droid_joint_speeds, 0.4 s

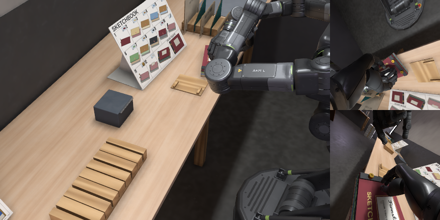R joints 69 39 -79 85 122 -50 -64, 488 -55 62, 1 34 -94, 3 94 34, 4, tips 15 37 125, 21 56 125, 4 56 125, -12 57 121, -28 59 109. L joints 76 16 -63 113 -111 99 108, 421 -11 187, 75 0 -66, 58 47 67, 32, tips 15 -14 125, 15 -79 125, 6 -44 74, -10 -40 66, -21 -39 59. Torso joints 315. Base. Camera -67 1272 1016, 40 -63 -66, -84 -53 0

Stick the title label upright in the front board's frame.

[-0.03, -0.01, 0.00, -0.02, -0.01, 0.01, -0.03, 0.96, 0.000, 0.000, 0.000, 0.000, 0.000, 0.000, 0.000, 0.000, 0.000, 0.000, 0.000, 0.000, 0.000, 0.000, 0.000, 0.00, 0.00, 0.00, 0.00, 0.00, 0.00, 0.00, 0.67, 0.000, 0.000, 0.000, 0.000, 0.000, 0.000, 0.000, 0.000, 0.000, 0.000, 0.000, 0.000, 0.000, 0.000, 0.000, 0.000, 0.000, 0.000, 0.000]
